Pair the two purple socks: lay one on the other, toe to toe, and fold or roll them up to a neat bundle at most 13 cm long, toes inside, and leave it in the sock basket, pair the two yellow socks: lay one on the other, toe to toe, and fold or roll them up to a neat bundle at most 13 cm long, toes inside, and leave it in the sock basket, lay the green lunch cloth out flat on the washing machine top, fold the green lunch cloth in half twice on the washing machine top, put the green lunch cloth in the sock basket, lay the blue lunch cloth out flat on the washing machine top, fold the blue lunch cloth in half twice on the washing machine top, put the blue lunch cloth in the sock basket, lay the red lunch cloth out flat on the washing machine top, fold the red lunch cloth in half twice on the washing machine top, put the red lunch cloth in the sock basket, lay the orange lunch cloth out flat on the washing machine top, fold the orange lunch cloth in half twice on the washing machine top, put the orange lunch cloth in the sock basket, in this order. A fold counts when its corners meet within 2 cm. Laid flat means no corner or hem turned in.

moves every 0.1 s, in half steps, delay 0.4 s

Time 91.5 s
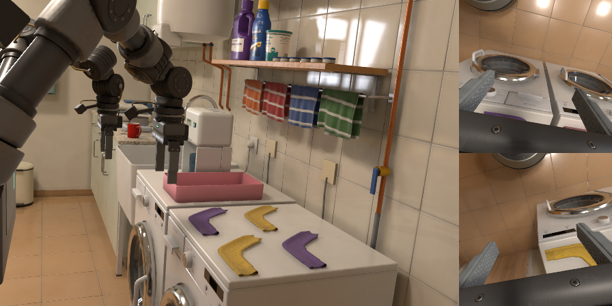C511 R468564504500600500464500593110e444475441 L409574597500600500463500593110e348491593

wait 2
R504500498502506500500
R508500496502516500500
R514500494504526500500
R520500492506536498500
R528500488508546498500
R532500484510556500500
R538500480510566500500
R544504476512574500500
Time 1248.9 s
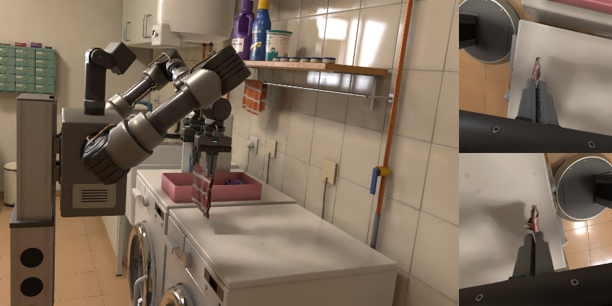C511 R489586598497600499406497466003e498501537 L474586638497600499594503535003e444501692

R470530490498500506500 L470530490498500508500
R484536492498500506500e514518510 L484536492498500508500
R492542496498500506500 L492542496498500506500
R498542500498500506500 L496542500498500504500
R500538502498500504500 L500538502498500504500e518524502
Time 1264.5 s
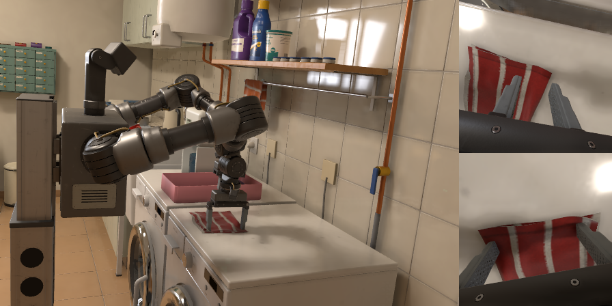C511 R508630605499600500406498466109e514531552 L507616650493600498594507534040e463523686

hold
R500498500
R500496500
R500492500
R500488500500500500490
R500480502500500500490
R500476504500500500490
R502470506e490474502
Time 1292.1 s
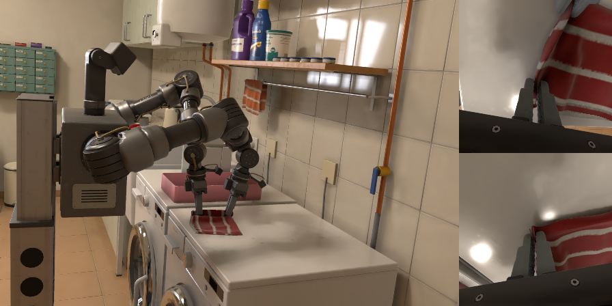C511 R510627637476597495524500403004e502536585 L485627634513599502524498403008e463519680

R506482482500498498490 L508480476502500498500
R506484480 L508484476
R508486478500500498500 L508486476
R508488478 L508486474500500498500e498488474
R508490476502500496500 L510488470e498490470
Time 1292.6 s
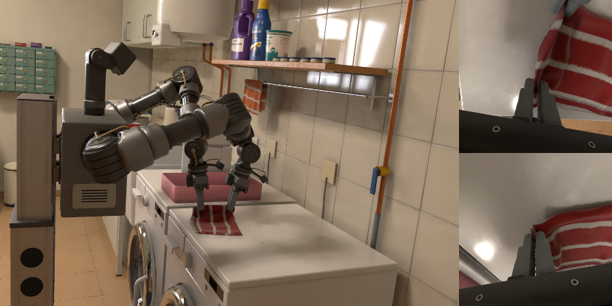C511 R511621634477597496524502403004e504531579 L486621629515599504524500403008e462514674

R508492474 L510492468e500494470
R508494472502500496500 L510494468500500498500
R508496474500500496500 L510494472
R508500474500500496500 L508498472500500498500
R508502472500500496500 L508502472500500496500
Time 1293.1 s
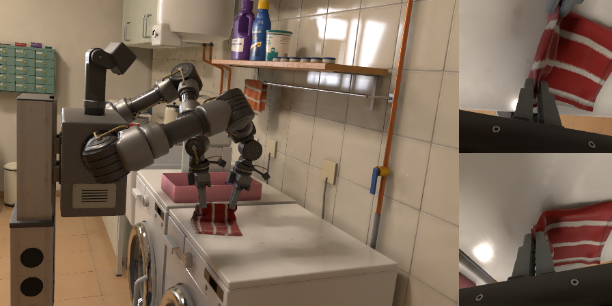C511 R513619629479598497525502403004e505528574 L488618623516599504524500403008e462512668

R510506470 L508506470
R508506472500500496500 L510506472502500496500
R506508478 L508504478502500496500
R504504486 L506504484
R502502492500500498500
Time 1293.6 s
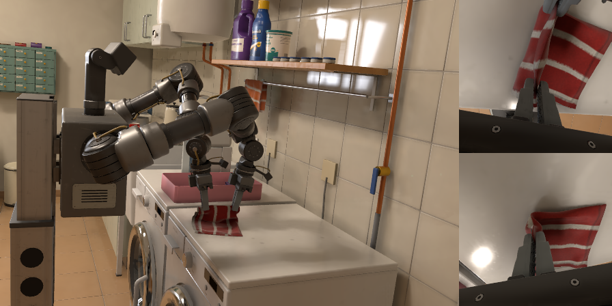C511 R515618622483598498525502403004e508526567 L490618616518598504524500403008e463513661

hold
hold
hold
hold
hold
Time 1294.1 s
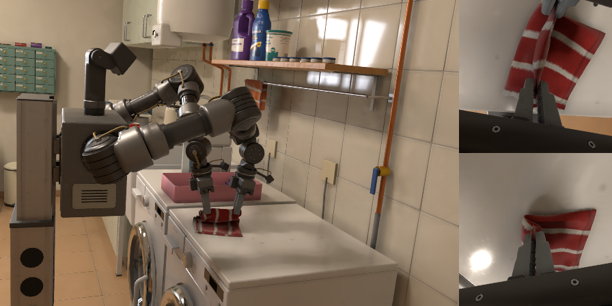C511 R516620617485599498524502403004e510526562 L492619611520598505524500403008e464514656

R500500496500504500500 L500500498500502500500
R502500492500508500500 L500500496500506498500
R504502488500512500500 L502502494500512498500
R504502484500516500500 L502502492500518498500
R504502478500518500500 L502502490498520500500
R506502476500518498500 L502502488498518498500
R506502476500514498500 L504504488500514498500
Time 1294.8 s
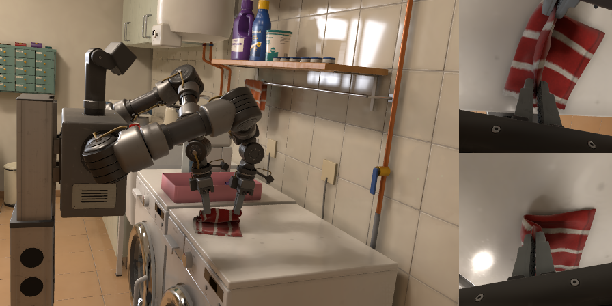C511 R516620617485599498522502402004e510526561 L492619611520598505523500403008e464514656

R504504478498510498500 L502506486500510498500
R504506476 L502506486
R502508476 L502508484
R502510476500502498500 L502510484500500498500
R502512474 L500512482
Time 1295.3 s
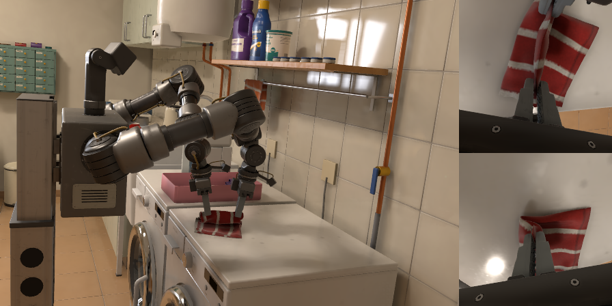C511 R518620612486599500508502400004e512527555 L493620609522597501508499400008e464515656

R500510478 L500510484500500498500
R500508486 L500508488500500498500
R500504494
hold
hold
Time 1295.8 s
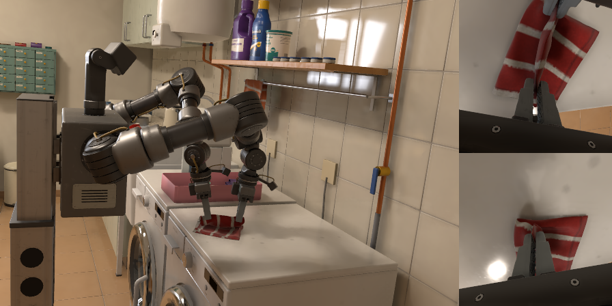C511 R518623605487599500505501400004e514528548 L493622604523597501506499400008e465517651

hold
hold
R500494504 L500494504
R500488508e494486506 L500486508
R502478514 L500478514500500502500
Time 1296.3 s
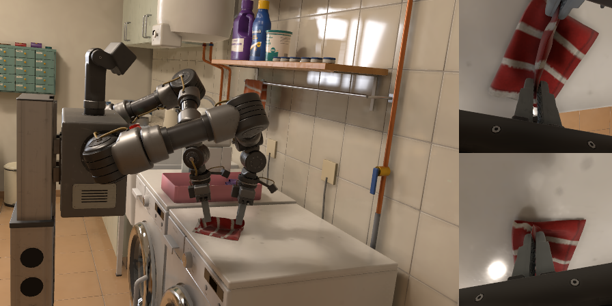C511 R518624603487599500505501400004e514529547 L493623603524597501506499400008e465518650

R502470518 L500472518e486476516
R500468518500500502500 L502468520500500502500
R502466520 L502466520500500502500
R502466522500500502500 L502466520
R502468522500500502500 L502468524500500502500
R502468524500500502500 L502468526500500502500
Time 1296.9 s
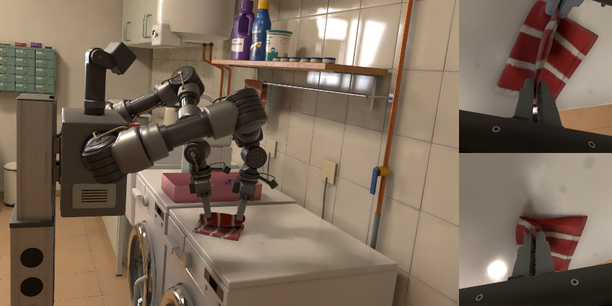C511 R519619606487599500505501400004e512525550 L493618606523597501506499400008e463513654

R502466526500500502500 L502468526
R500470526 L500472524500500502500
R498476526500500502500 L498476524
R496482526500498502500 L496482524500498502500
R492486528500494502500 L492486524500494502500
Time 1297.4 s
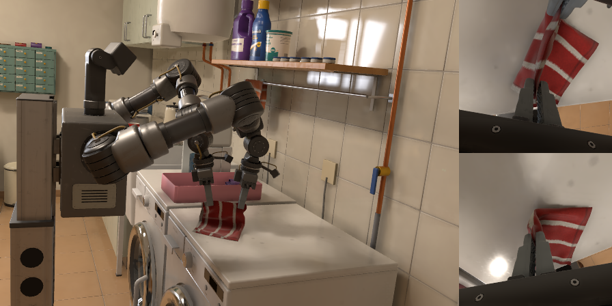C511 R519611611485599500505501400004e510522554 L494611611522598501506499400008e460509660

R490490530500488500500 L490490522500488502500
R490490532500484500500 L490490522502484502500
R490490532500480500500 L490492522502480502500
R488492534500480500500 L490492522500478500500e490488508
R488494534500480500500 L490492524500478500500
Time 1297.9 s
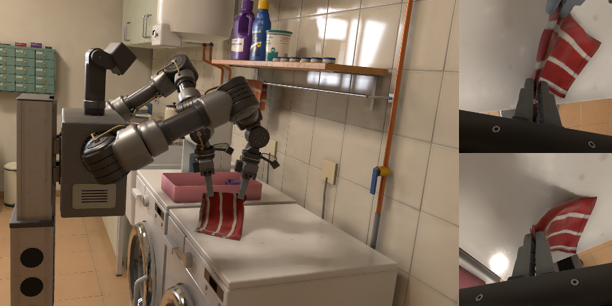C511 R518605619483599500508501400004e506519562 L493605618520598501508499400008e457505667

R488494534498482500500 L490494524500482500500
R488496532498486500500 L490496522500486502500
R490498532500490502500 L490498522500490502500
R490500532500494502500 L490502522
R490504532 L490504522
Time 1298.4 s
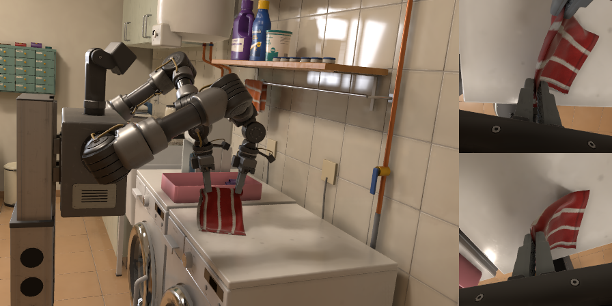C511 R516603627484599497525501403004e501518573 L491603624519598505526500403008e454503670

R488506532 L490506524500500502500
R488508532500500502500 L490508526
R488510532 L492510526500500502500
R490510528 L494510522
R494508522 L496508516
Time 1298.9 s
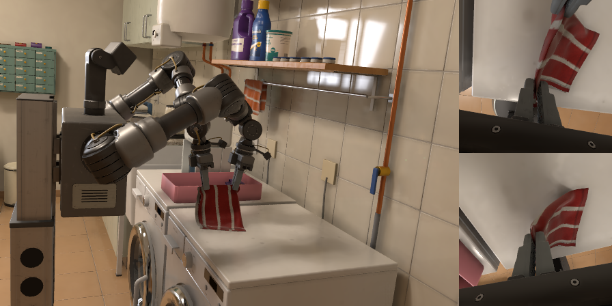C511 R513603635483598495531500405004e496520582 L488603629518598506531500405008e453503675

R496504514 L496506510
hold
hold
R500500500 L500500500
hold
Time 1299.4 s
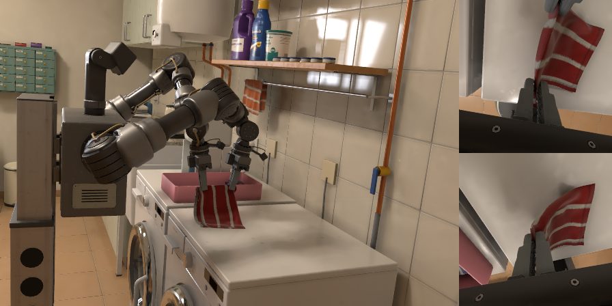C511 R511605642482598495531501405004e493523589 L487605635517598506531500405008e453504679

hold
hold
R502502500504500502500 L502502500500502502500
R506506500508502502500 L506504502504502502500
R512510500516504504500 L512508502506504500500
R516512500522506504500 L516510500510506500500
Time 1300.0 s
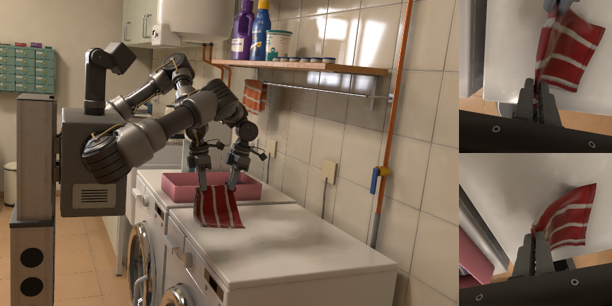C511 R510606643482598495531501405004e493523589 L486606635517598506531500405008e453504679

R518514500526508506500 L516514500512508502500
R516516500528506506500 L516516502512508502500
R514514500528506506500 L512516502512506502500
R510512498528504506500 L510514500510504500500
R508512494526502506500 L506512496510502500500e508502460
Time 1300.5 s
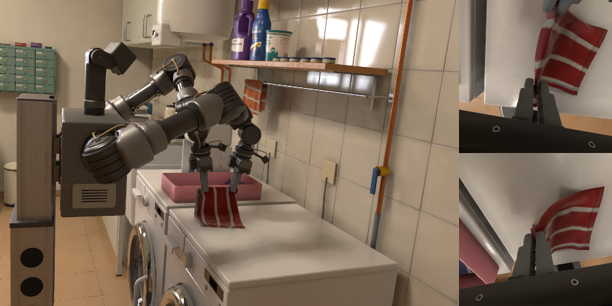C511 R513608643480598507528512405004e503526578 L489607636516598510528505404008e455505675

R506512490526502504500 L504512494510500500500
R504514488526500504500e529528428 L502512490510500502500
R502514486526500506500e527534428 L500514490510500502500
R502514486524500506500 L502514490510500502500
R502512486522500506500 L502512492508500502500
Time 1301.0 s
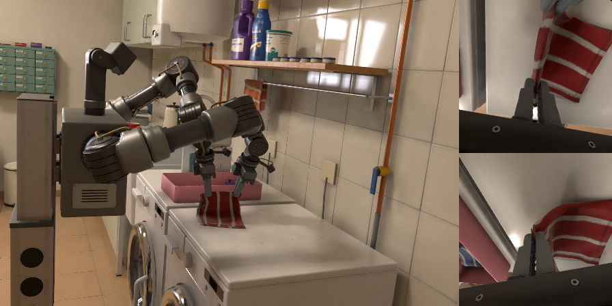C511 R516611642475592530523535409004e514534560 L492611636516597519524515404008e458507666

R502508490516500504500 L502508492
R500506494510500502500 L500506496504500500500
hold
hold
hold
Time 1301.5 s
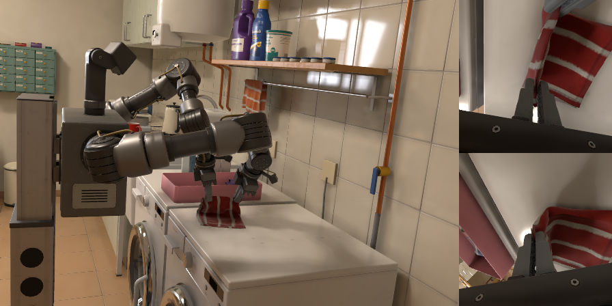C511 R517615639472583548521554418003e519542545 L492615633514596526524522405008e461509658

hold
R500492496496498500500 L500492496498498500500
R500484494492498500500 L500484492496498500500
R500472490484496496500 L500472488494496500500
R498464486478496496500 L500462484492496498500
R500454484472494494500 L500454480490494498500
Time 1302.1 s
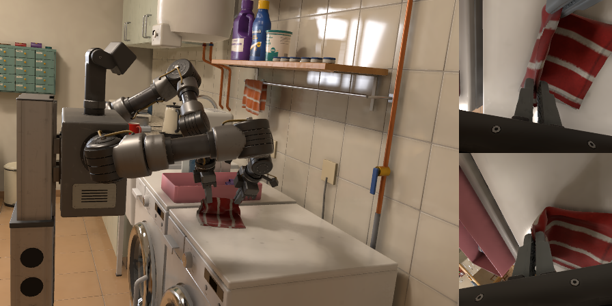C511 R517615638472582550521556420003e519543543 L492615633514595527524524406008e461509657

R498452480470494494500 L500452476488494498500
R500450480470496492500 L502450474488496498500
R502452478472498492500 L502454474488498496500
R502454476474498492500 L504456472488498496500
R502454474476498494500 L504456470488500496500
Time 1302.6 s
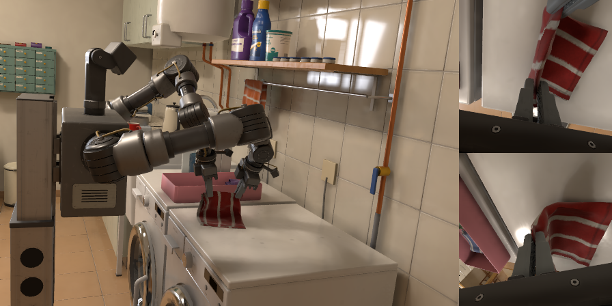C511 R517607635472590534525541413003e514530552 L492607629514597522528517405008e457504660

R504456470476500494500 L506456470488500498500
R508454466478500492500 L506454468488500496500e480478502
R508456464478500492500 L508456466488500496500
R506460464480500494500 L506460462488500496500
R506470464480500494500 L508468464488500496500
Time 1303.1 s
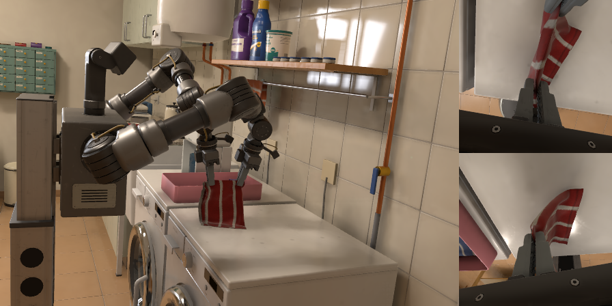C511 R517595629478597513529519406003e504516562 L493595622516598511529506405008e452499663

R508478464482500494500 L508478466488500496500
R508488464482498496500 L508488466488500496500
R508492462482498496500 L508492462488500496500
R508496462482500494500 L508496460488500496500
R508496460484500494500 L510496460488500496500
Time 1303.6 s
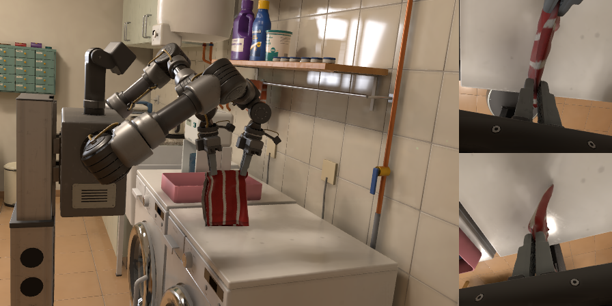C511 R519585620483599496529501404003e495506568 L495585613520598501529495405008e450496663

R508498462486500496500 L508496462488500496500
R508498466488500496500 L508496466488500498500
R506498474490500496500 L506498474492500498500
R504498482492500498500 L504500484496500498500
L502500492498500498500
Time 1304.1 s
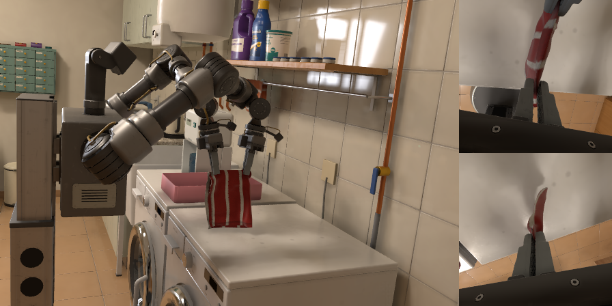C511 R521584610487598482529486405003e491504571 L497583603523597491529485406008e452498662

hold
R500500500
hold
hold
hold
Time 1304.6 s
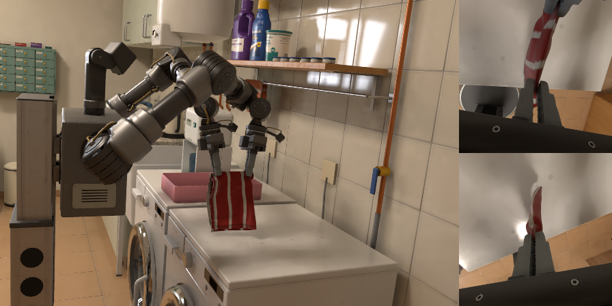C511 R522583605489596476529480406003e489503572 L498583598524596486529479407008e453500662

hold
hold
hold
hold
R500504502 L498504500
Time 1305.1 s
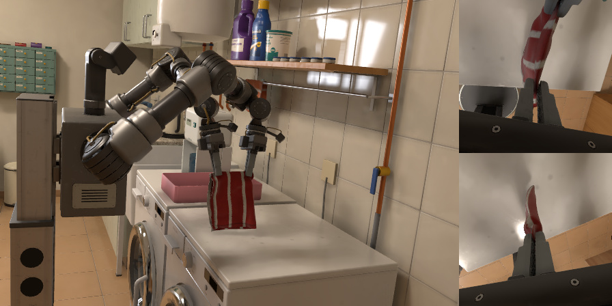C511 R522583605489596476529480406003e489503572 L498583598524596486529479407008e453500662

R498510504 L498510504
R496520508 L496518508
R496526512 L496526512
R496530514 L496530514
R496530516 L496532516e506510512
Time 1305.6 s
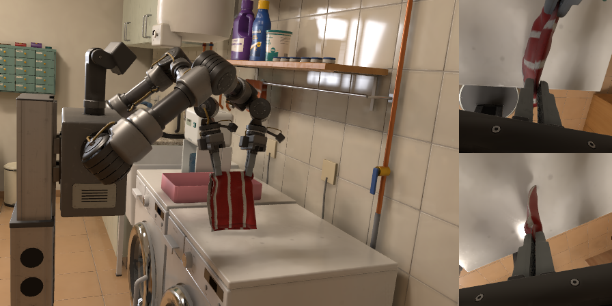C511 R522584606489596476529480406003e490503573 L498584598524596486529479407008e453500662

R494532518 L494530520
R492530522 L492530522
R490530528502500500500 L490530528
R490530534 L490532532
R488534536502500500500 L488534536
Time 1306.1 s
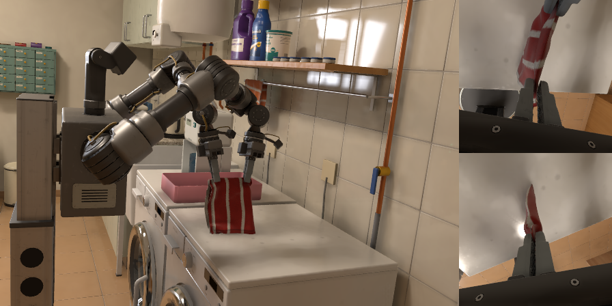C511 R521591609489596476529480406003e492508575 L497591602524596486529479407008e455503665

R488536536502500500500 L488536534
R488536534504500500500e504522522 L488534536
R490534534e502522520 L490536534502500502500
R488536536504500500500e504526520 L488538534
R488538536506500502500e506528518 L488538536504500502500
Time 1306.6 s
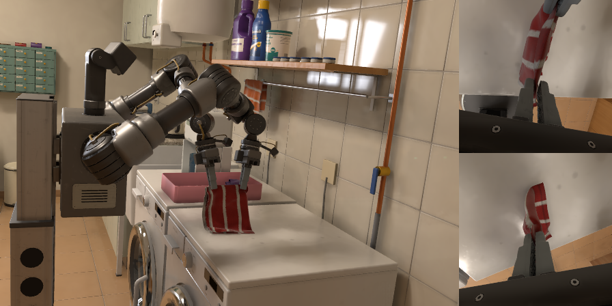C511 R519599617489597477529481406003e494514580 L495599609524596486529479407008e457507673

R488538536506500502500 L488538536
R490538534506500502500 L488536536504500500500
R488536536506500502500 L488536536506500500500
R488536536506500502500 L488536536506500502500
R488534536506500502500 L488536536506500502500e504512510
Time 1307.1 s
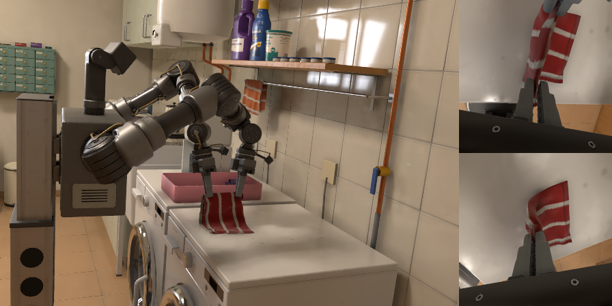C511 R516607625488597480529484406003e495519584 L492607617523596487529481406008e459511678

R488534536506500502500 L488534534506500502500
R490530534508500500500 L490530532508500502500
R490528530508500502500 L490528530508500502500
R492526526508500504500 L492526528508500504500
R492524524506500506500 L492526524506500506500
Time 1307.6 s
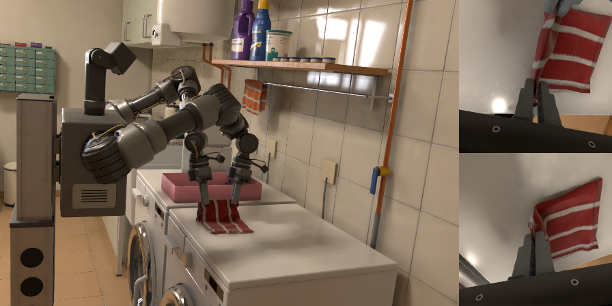C511 R513618635486598485529490405003e496529590 L489618627522597492529485405008e460515682

R492522524506500506500 L492524524506500506500
R494520522506500508500 L492520522506500506500
R494516516506500508500 L494514516506500504500
R496510510 L496510510504500504500
R498506504502500502500 L498506504
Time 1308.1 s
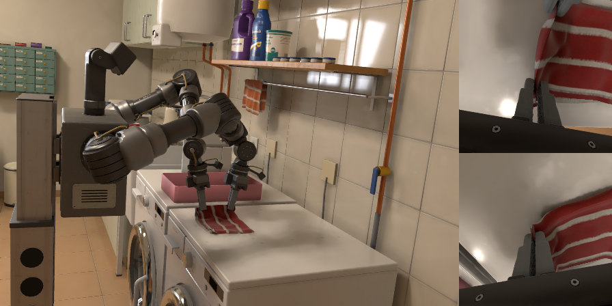C511 R511624642483598491530496405003e496535593 L487625634519598498529492405008e462519684

R500502502
hold
hold
hold
R498500502500500500510 L500502502502500500505
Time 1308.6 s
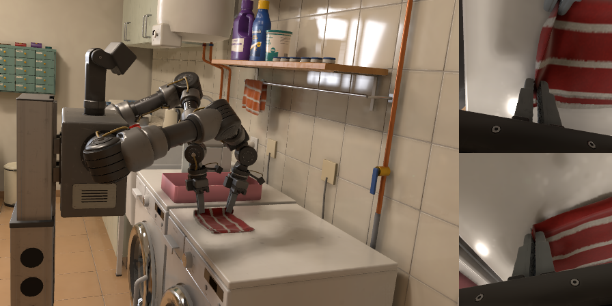C511 R510628645479597494530500405003e497538593 L486628638516599501529496405008e463521684

R498502504500500500516 L498502506504500502512
R498504508 L498504508506500502500
R496504510500500500526 L498502510504500502514
R494502512 L496502512
R494500514500500500513 L494500514502500500512
R496500516 L494500514
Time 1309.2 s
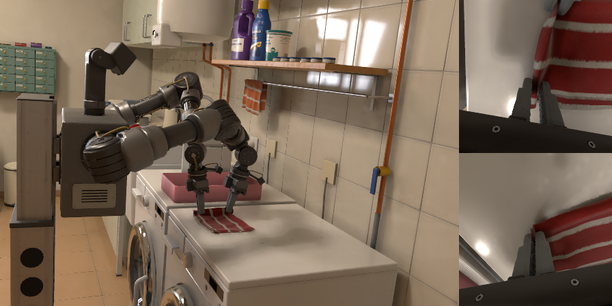C511 R510628646478597494530500404006e497538594 L486628638515599502530498404019e463521683

R496498514 L496498514
R498490508 L498492510
R498482504 L498482504
R500470502 L498468500
R500462500 L498462500500500500503
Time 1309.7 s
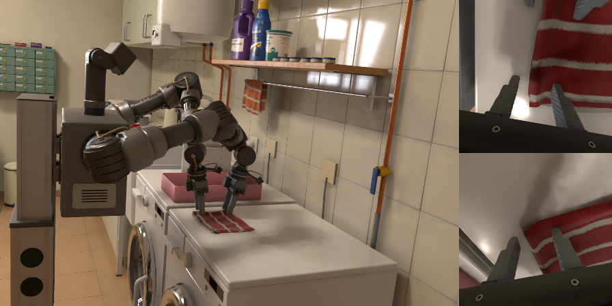C511 R509628649478597494530500405045e494540598 L485628642515599505530500404045e463521685

R500464498 L500464500e482470502
R498474500 L500474500e486476500
R500486500 L502486500
hold
hold
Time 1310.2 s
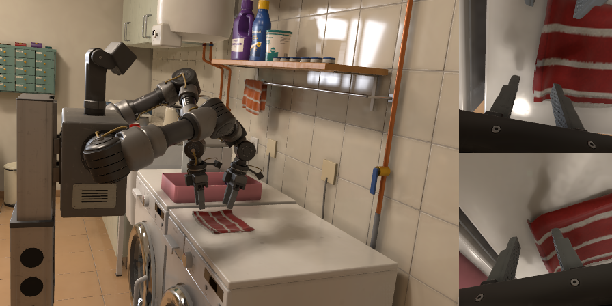C511 R509622650478597494530500405045e492536598 L484622643515599505529500404045e459515686

hold
hold
hold
hold
R502500498500504500500 L498498502
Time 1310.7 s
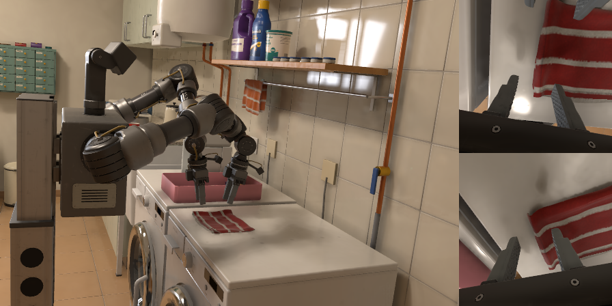C511 R509619650478597494530500405045e491535598 L485619643515599505530500404048e458514686

R504500494498508500497 L496498506
R506498488496514498500 L492496512
R510498482496518498500 L490496518498500502500
R514498476496524498500 L488494524
R518500474494528498500 L488494528498500504500
R518500472492532498500 L486494528500500504500
R518500470492534496496 L486494528500500504500
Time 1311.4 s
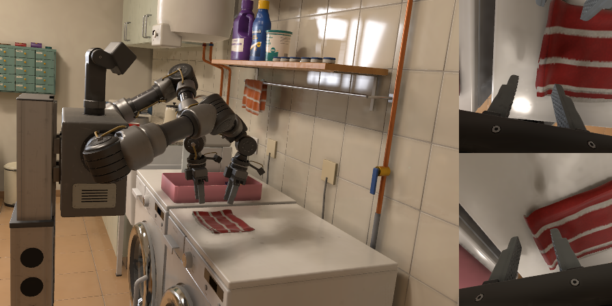C511 R510619648479598494521498402042e493534596 L483619645515599504529500404048e457513688

R518498470492536496500 L486494528
R518498470490538496500 L486494528500500502500
R516498472490538496500 L488494524500500502500
R514498476492536496497 L490494520498500504500
R512500478494534496500e514496478 L492496516e486494512
